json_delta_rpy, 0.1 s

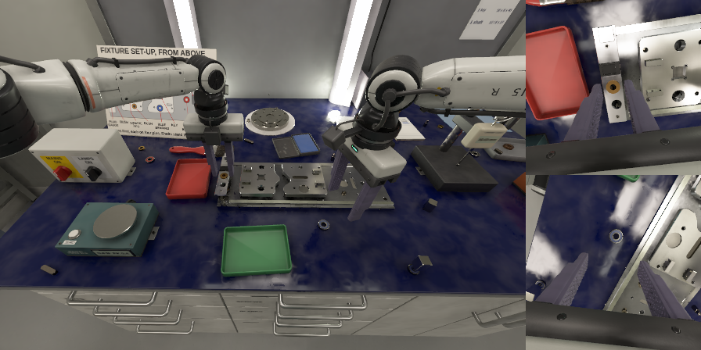R 448 -182 101, 0 0 -100, 96 28 0, 76. L 579 109 63, 0 0 -100, -1 -100 0, 34. Base. Head 0 46. Camera 151 0 485, 70 0 -72, 0 -100 0

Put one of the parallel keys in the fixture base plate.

{"left": {"position": {"x": -1.6, "y": 3.0, "z": 11.6}, "rotation": {"roll": -0.1, "pitch": 0.0, "yaw": 0.4}}}
